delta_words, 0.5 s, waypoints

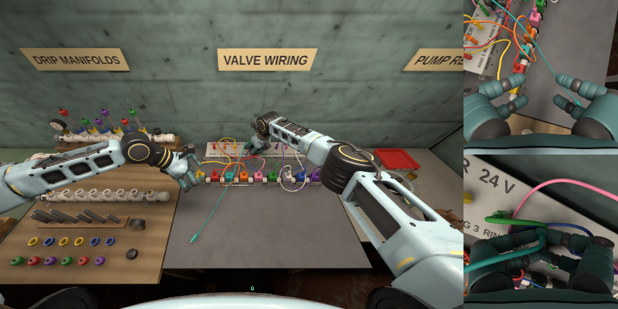R 128 571 528, -5 97 24, 89 -7 44, 6, tips 19 -10 106, 19 12 107, -19 5 110, -19 -5 110. L -112 458 304, 57 81 15, 26 0 -97, 37, tips 19 27 111, 19 -27 111, -19 -26 111, -19 27 111. Base. Head 0 49. Camera 648, 0 75 66, 100 0 0

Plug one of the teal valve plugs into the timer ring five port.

R away 1 tipaway 0 open 17t500491503i500507502m500515499r500486499 L right 0t500501500i500500500m500500500r500500499 B500500500
